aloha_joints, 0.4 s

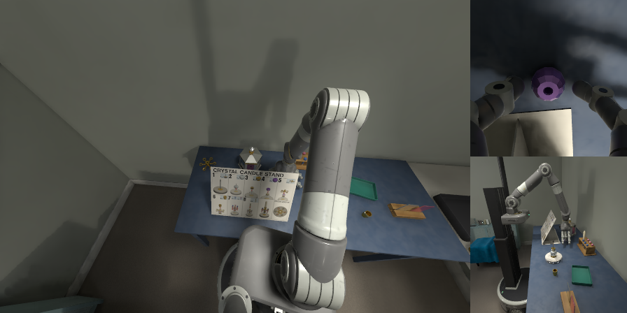R joints -5 46 -2 113 -2 24 84, 541 27 38, 0 0 -100, 1 -100 0, 55, tips 0 -40 176, 30 125 157, 0 38 179, -30 123 159. Torso joints 864. Base. Camera 12 176 904, 57 15 -80, 26 -97 0
[-0.084, 0.807, -0.031, 1.976, -0.043, 0.418, 1.460, 0.36, 0.000, -0.040, 0.176, 0.030, 0.125, 0.157, 0.000, 0.038, 0.179, -0.030, 0.123, 0.159, 0.864, 0.000, 0.000, 0.000]

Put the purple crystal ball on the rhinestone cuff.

[-0.083, 0.822, -0.030, 1.976, -0.036, 0.396, 1.464, 0.36, 0.000, -0.040, 0.176, 0.030, 0.125, 0.157, 0.000, 0.038, 0.178, -0.030, 0.125, 0.157, 0.864, 0.000, 0.000, 0.000]
